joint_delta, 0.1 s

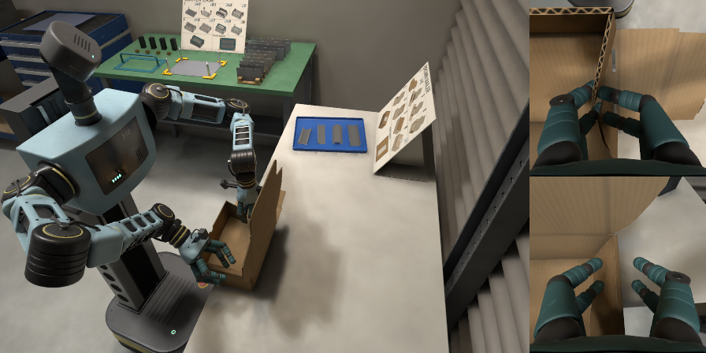R joints 109 28 -134 133 -154 77 31, 466 -106 878, 79 0 -61, 5 -100 7, 40, tips 18 -28 131, 19 28 131, -19 28 131, -19 -28 131. L joints 58 42 -68 111 -114 97 158, 433 142 837, 4 0 -100, -9 100 0, 0, tips 18 -17 115, 19 -31 134, -19 -26 134, -19 -12 112. Torso joints 647. Base. Camera 816 -522 1687, -33 66 -67, 92 40 -6

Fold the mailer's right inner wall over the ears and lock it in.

R500488501504501524499501t500500500i500500500m500500500r500503500 L502493492491494509500500t501491491i500524495m500520495r500492492 B500500500
